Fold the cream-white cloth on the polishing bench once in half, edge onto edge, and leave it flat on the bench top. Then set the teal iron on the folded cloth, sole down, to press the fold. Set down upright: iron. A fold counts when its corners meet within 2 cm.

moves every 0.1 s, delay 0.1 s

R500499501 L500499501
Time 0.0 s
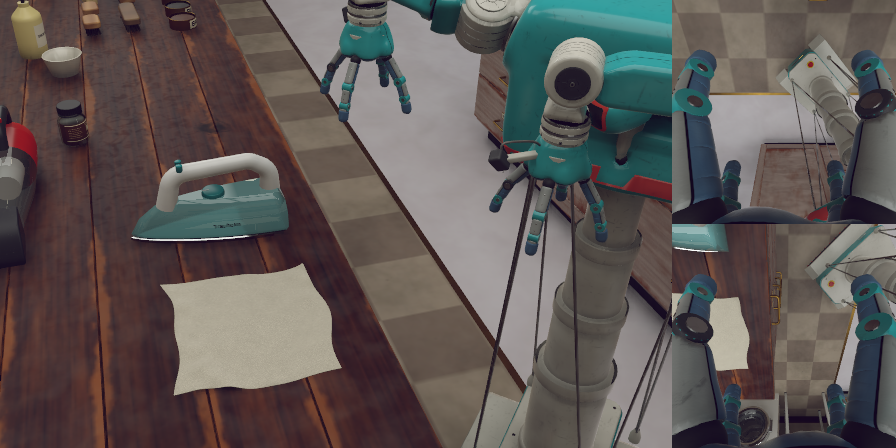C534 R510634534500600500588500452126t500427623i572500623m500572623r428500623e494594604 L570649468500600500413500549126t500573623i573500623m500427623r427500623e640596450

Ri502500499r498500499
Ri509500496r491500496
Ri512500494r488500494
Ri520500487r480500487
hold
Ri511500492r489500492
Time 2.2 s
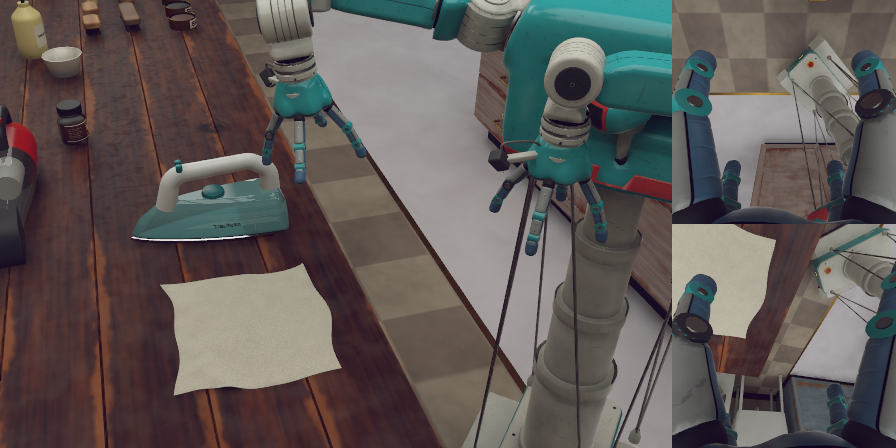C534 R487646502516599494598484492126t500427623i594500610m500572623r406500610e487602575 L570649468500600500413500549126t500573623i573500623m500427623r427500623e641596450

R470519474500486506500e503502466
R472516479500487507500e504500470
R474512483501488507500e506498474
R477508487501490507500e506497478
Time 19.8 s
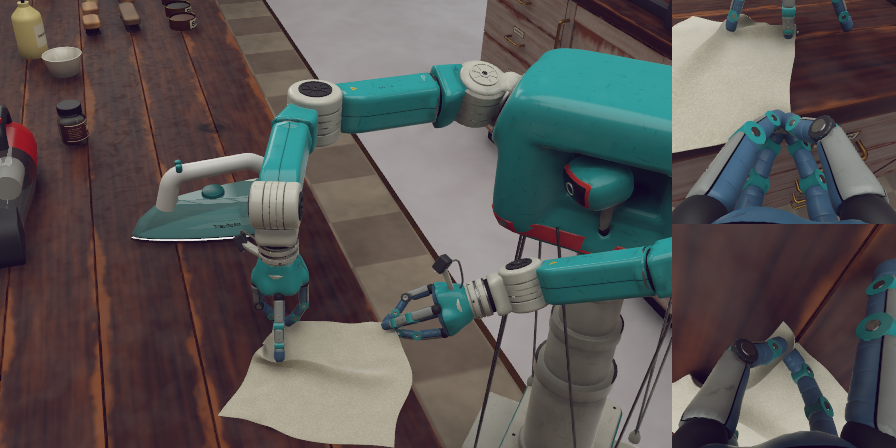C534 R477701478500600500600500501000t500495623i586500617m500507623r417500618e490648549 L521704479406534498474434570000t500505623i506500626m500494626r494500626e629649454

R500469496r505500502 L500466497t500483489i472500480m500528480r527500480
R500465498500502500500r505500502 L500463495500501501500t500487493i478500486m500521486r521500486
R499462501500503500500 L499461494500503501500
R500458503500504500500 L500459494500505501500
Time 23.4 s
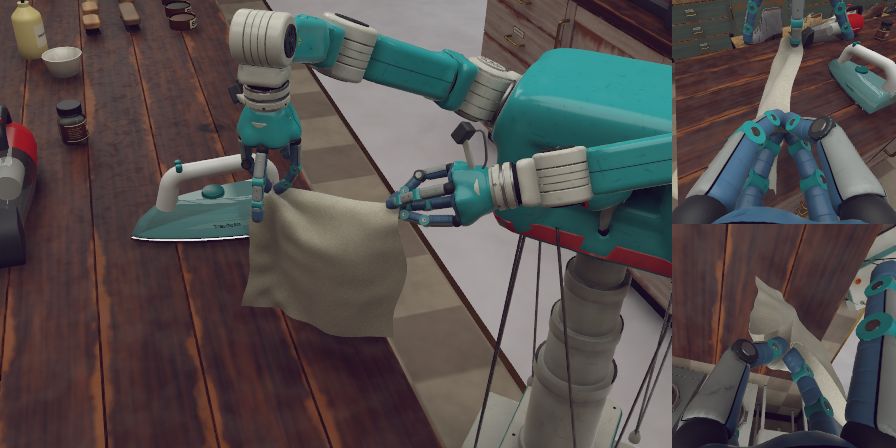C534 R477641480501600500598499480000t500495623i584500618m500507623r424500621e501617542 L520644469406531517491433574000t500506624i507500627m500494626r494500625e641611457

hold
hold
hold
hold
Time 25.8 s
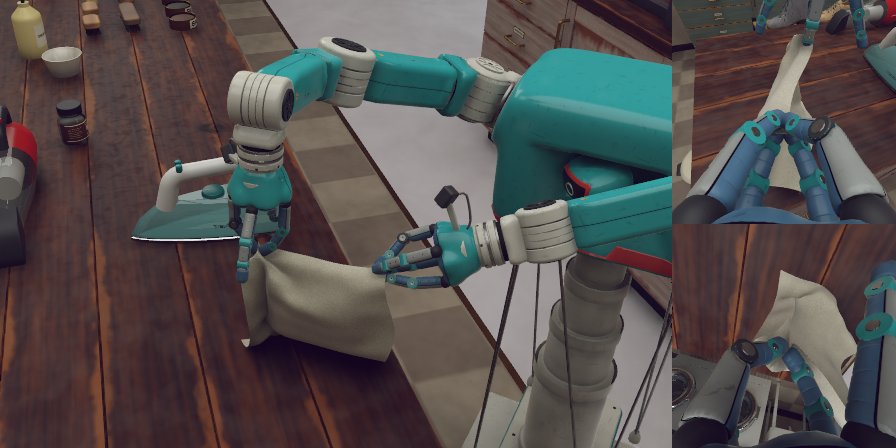C534 R471660464492599489598505480000t500495623i584500618m500507623r424500621e501626535 L514662453406534504479433571000t500505624i506500626m500494626r494500625e634625455

R496518478494500505500 L497518478500491499500
R495518477493500505500 L497518478500492498500m500538467
R495519477493501505500 L496517478500492498500r536500469
R495518478494501505500 L496517479500492498500
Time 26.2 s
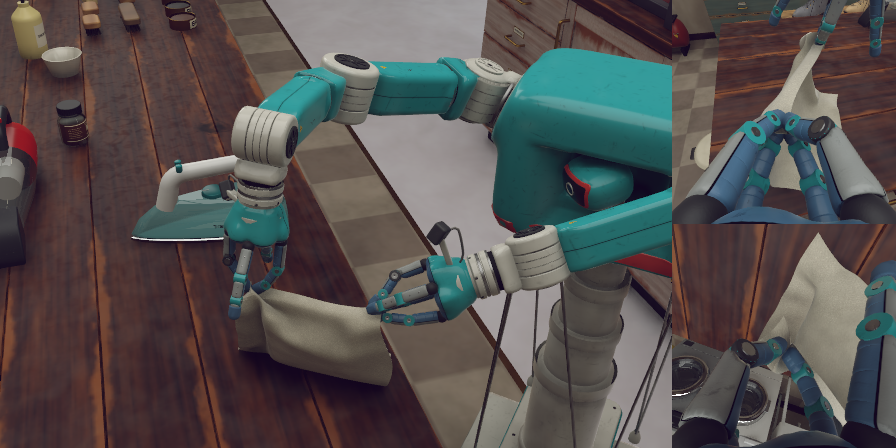C534 R469667455486597481597510479000t500495623i584500618m500507623r424500621e502630531 L512670444407535494470433568000t500505624i506500626m500494626r494500625e631628456

R496515481495500504500 L497514482500492499500
R497511485495500503500 L498511485499494499500
R498505493497500502500 L500505492
L501500498500499500500
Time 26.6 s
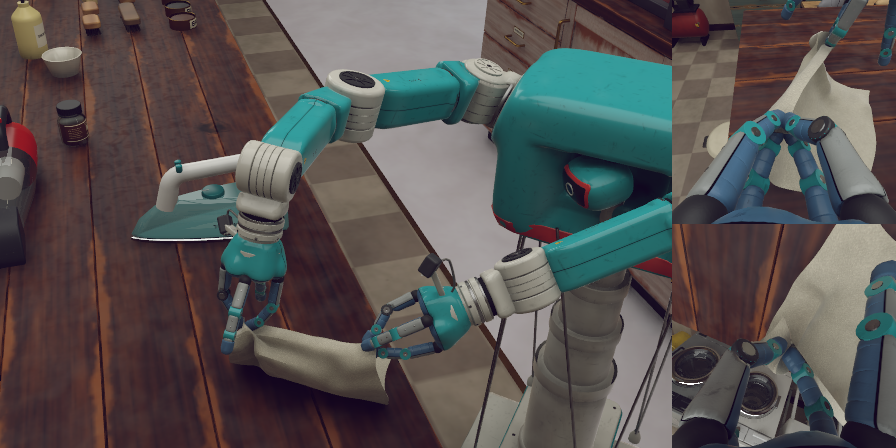C534 R467675445480594473597514478000t500495623i584500618m500507623r424500621e505635526 L510677435409537484462435565000t500505624i506500626m500494626r495500625e626634460

R500498501
hold
hold
hold
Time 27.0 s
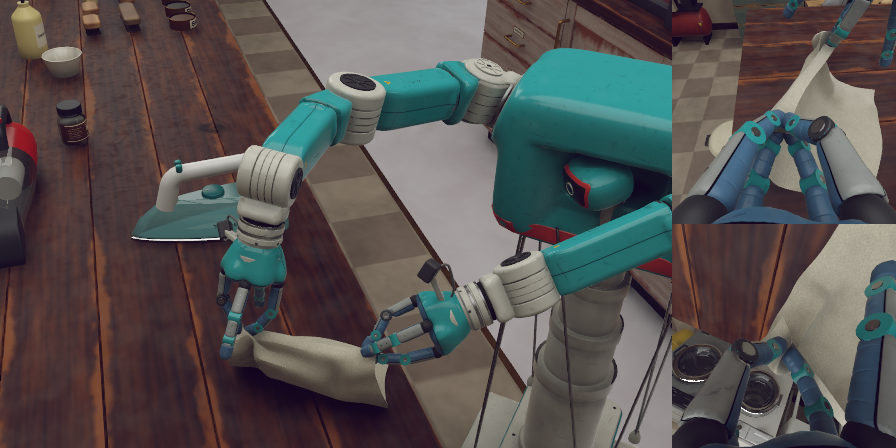C534 R467675445480594472597514478000t500495623i584500618m500507623r424500621e505635526 L510678435409537484462434565000t500505623i506500626m500494626r495500625e626634459

hold
hold
hold
hold
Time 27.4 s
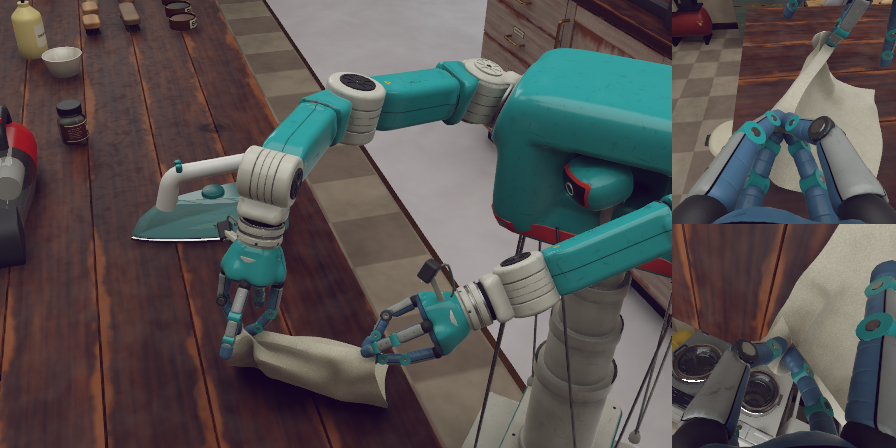C534 R467675445480594472597514478000t500495623i584500618m500507623r424500621e505635526 L510678435409537484462434565000t500505623i506500626m500494626r495500625e626634459

hold
R497503510503500498500 L498502511e498502501
R494508519505501497500 L495506521e498503503
R493512524506501496500 L492510528e495508504
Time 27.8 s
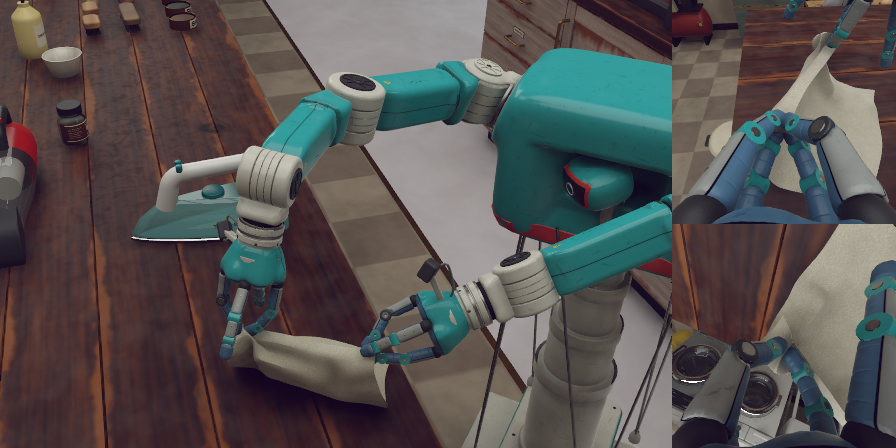C534 R467676447482595475597513478000t500495623i584500618m500507623r424500621e503636528 L509679438409537484461434565000t500505623i506500626m500494626r495500625e625635460

R493513526508500495500 L492510530e496511503
R494515525508500495500 L493512530e495515502
R496515523508500495500 L494512527t500481487i469500476m500531476r529500478e497518500
R498516522506500495500 L497512524500502500500t500487492i478500486m500522486r520500487
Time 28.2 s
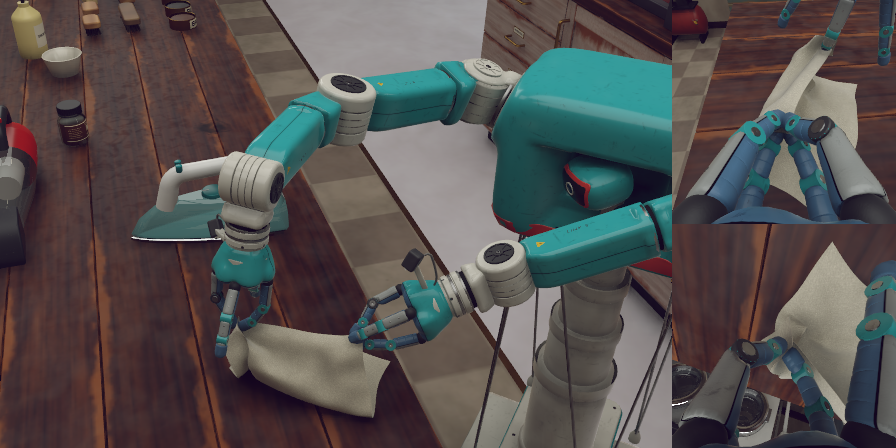C534 R464683457488598485597509479000t500495623i584500618m500507623r424500621e500638531 L506684450409538483461434565000t500505624i506500626m500494626r495500625e623641461

R499516519504500496500 L499511519500505500500
R501516518503500496500 L501511516500507500500
R503517516503500496500 L503512515500507500500t500487493
R503517515503500496500 L504512514500507500500
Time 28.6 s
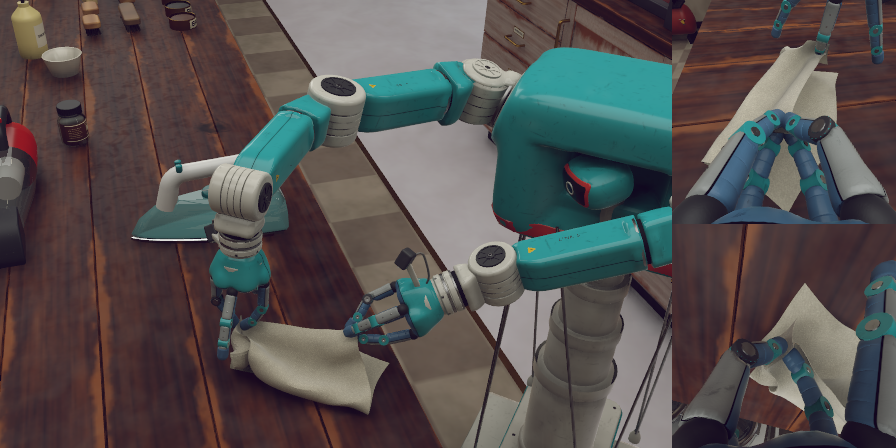C534 R463691465494599492598504480000t500495623i584500618m500507623r424500621e496642536 L506690458408538490466434567000t500505624i507500627m500494626r494500625e624646460

R503517514503500496500 L503511513500507500500
R502516510502500497500 L502509509
R502513505502500498500 L502506506
R501508502 L501502503
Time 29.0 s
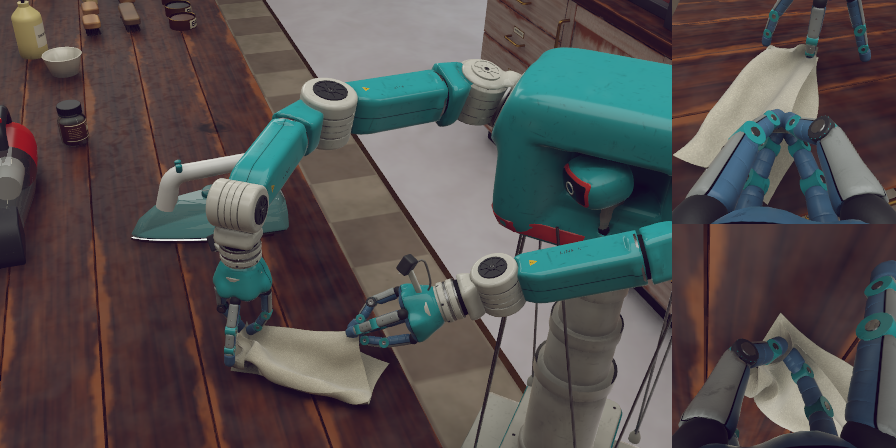C534 R464698470499600495598500480000t500495623i584500618m500507623r424500621e495644539 L506694462407538497471434570000t500505624i507500627m500494626r494500625e624649459

hold
R500500501
hold
hold
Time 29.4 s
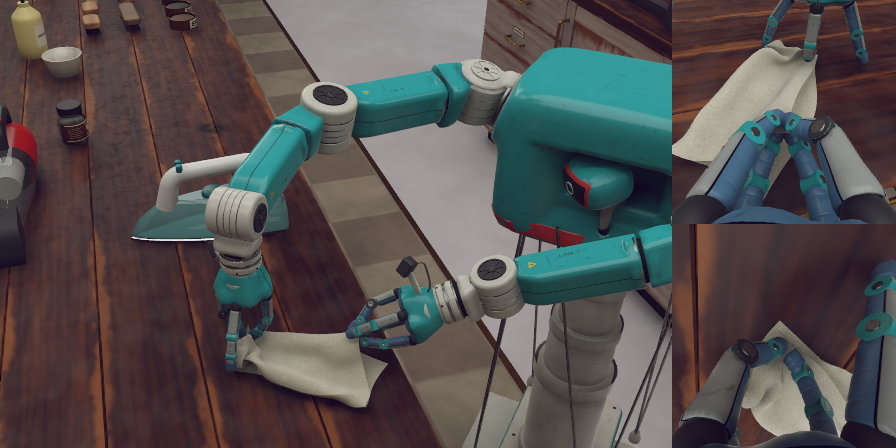C534 R465701470500600496598499480000t500495623i584500618m500507623r424500621e495645538 L507695463407538497471434570000t500505624i507500627m500494626r494500625e624650459

hold
hold
Rt500522484
R501498500499500498500t500513490i503500498m500479484r495500498
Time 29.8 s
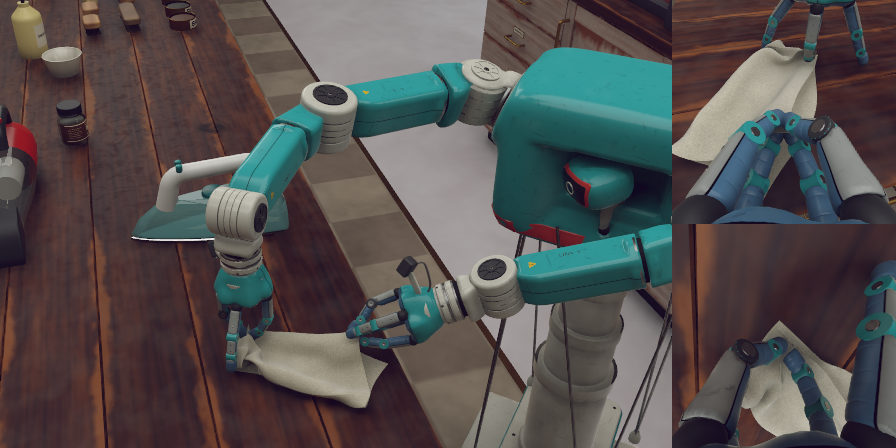C534 R465701470500600497598499480000t500495623i584500618m500507623r424500621e495645538 L507695463407538497471434570000t500505624i507500627m500494626r494500625e624650459

R502498500498500497500t500496497i508500494m500498495r489500494
R503498500498500496500t500484500i507500495m500513500r485500491
R503497501498500495500t500482501m500517501
R503497501498500495500t500486502i503500497m500516503r491500493 L501499501
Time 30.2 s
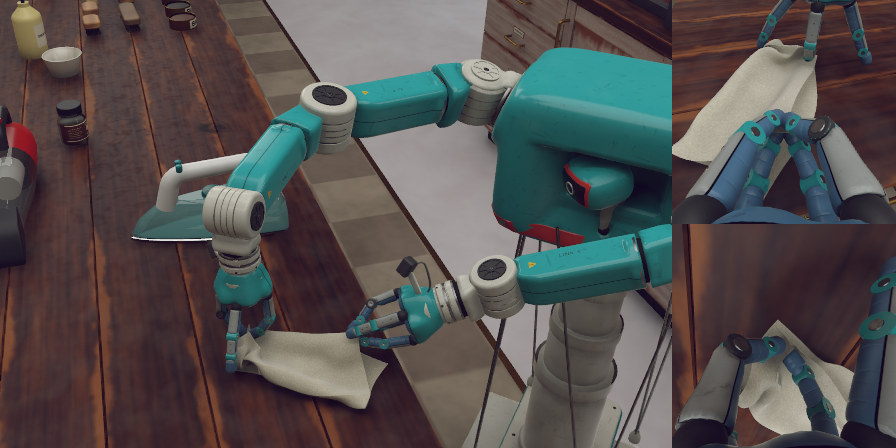C534 R465700470505600494598494480013t500486622i590500614m500512621r413500615e495646538 L507695463407538497471434570000t500505624i507500627m500494626r494500625e624650459

R503497500497500495500t500495501i503500497m500508502r493500495 L503499499
R503496500497500495500i503500497m500502501 L505500498500501499500
R503496501498500496500r497500498 L506500497500501498500
R503496501498501496500i504500497 L506500497500500497500r520500487
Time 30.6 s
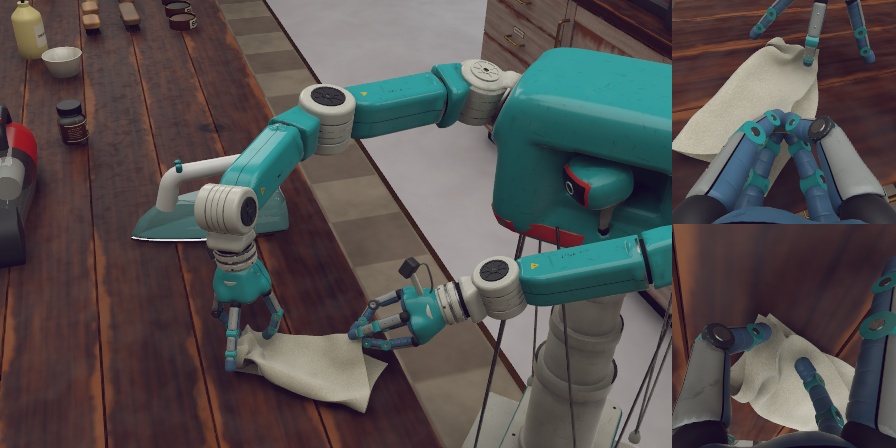C534 R467700470512599491597486480033t500477623i590500614m500523623r404500609e494647539 L508696462408539498471434570000t500505624i507500627m500494626r494500625e625649458

R502497500498501495500 L506500497
R502497500498500495500i504500497 L506499497500500498500
R503497500498500497500i503500497 L506500496500500498500
R502497501499500498500i503500497 L505499497499500498500
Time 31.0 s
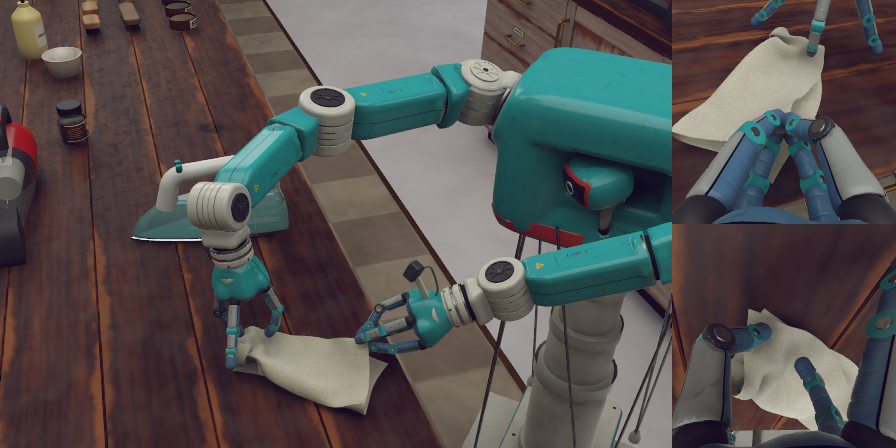C534 R468699469519597488596479480033t500477623i593500611m500523623r404500608e494647539 L510696460409542498469435570000t500505624i507500627m500494626r494500625e626646457

Ri503500497
Ri502500498 L502499500
hold
hold
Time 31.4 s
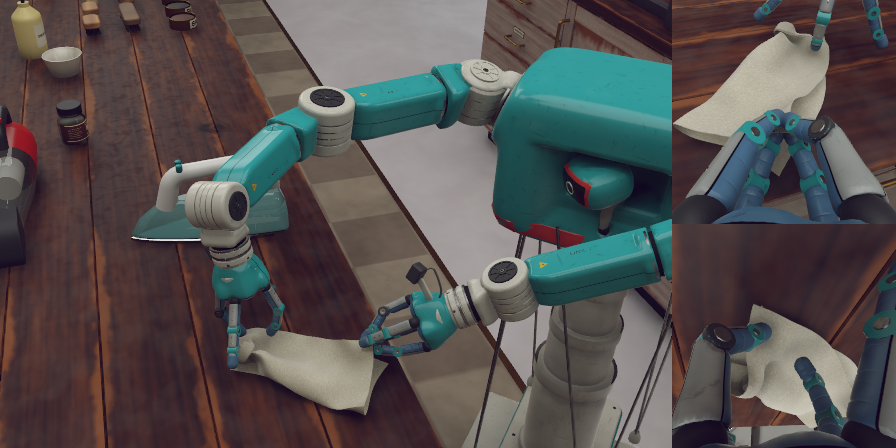C534 R468699469520597487596478481033t500477623i593500612m500523623r404500608e494647539 L511697459410543498468436570000t500505624i507500627m500494626r494500625e627645457

Ri502500498
Ri502500498
R501501501i502500498
R501504501
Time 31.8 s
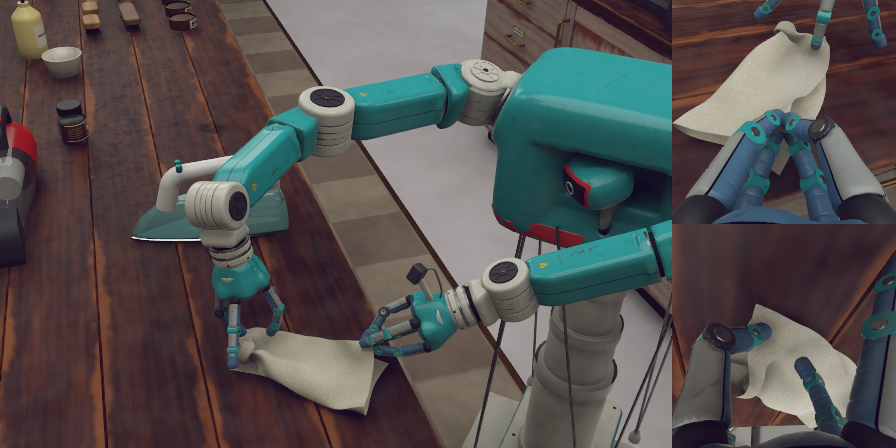C534 R468699469520597487596478481033t500477623i591500613m500523623r404500608e494648539 L512697459410543498468436570000t500505624i507500627m500494626r494500625e627645457

R500504501 L501499500
R500502501 L502499500500500499500
L504499498501500498500
L506500497500500497500
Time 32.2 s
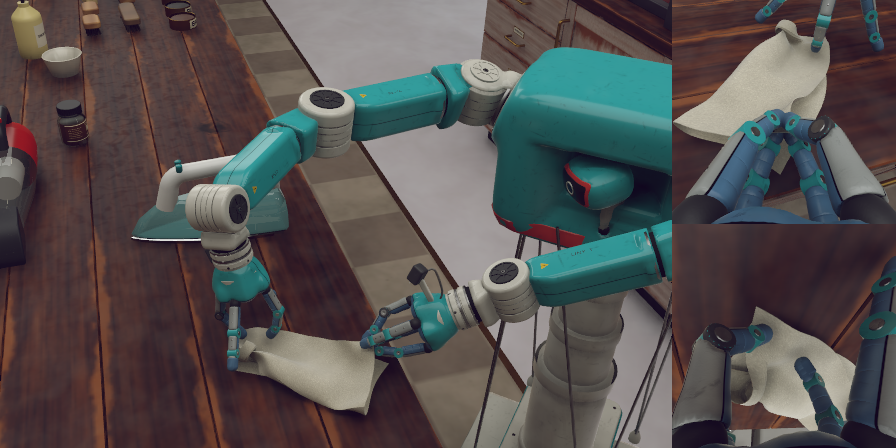C534 R468700470520597487596478480031t500478623i590500614m500523623r404500608e494648539 L512697459410544498467437570000t500505624i507500627m500494626r494500625e627644457

R501501500500500499500 L507501497500500497500
L507500497500500497500
Rt500498501 L506500497
R501501501 L505500498500500498500
